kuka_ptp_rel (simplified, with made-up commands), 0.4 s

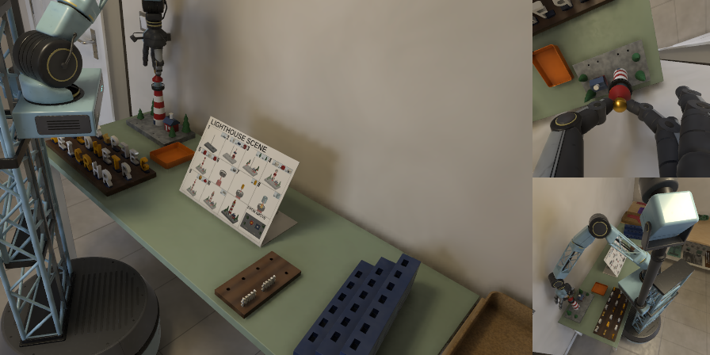R joints -41 42 30 102 -29 44 -15, 364 601 283, 0 0 -100, -19 98 0, 19, tips 0 -25 176, 30 98 175, 0 18 178, -30 95 176. Torso joints 641. Base. Camera 332 -1312 951, 24 81 -54, 97 -24 8

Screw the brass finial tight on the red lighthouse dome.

PTP_REL {A1 0.12, A2 0.08, A3 0.11, A4 -0.13, A5 -0.08, A6 0.15, A7 3.67}
GRIP(3.9)
SET_thumb({thumb_x 0.0, thumb_y -1.5, thumb_z 0.9})
SET_index({index_x 0.0, index_y -1.0, index_z 0.2})
SET_middle({middle_x 0.0, middle_y 1.2, middle_z 1.4})
SET_ring({ring_x 0.0, ring_y -1.3, ring_z 0.6})
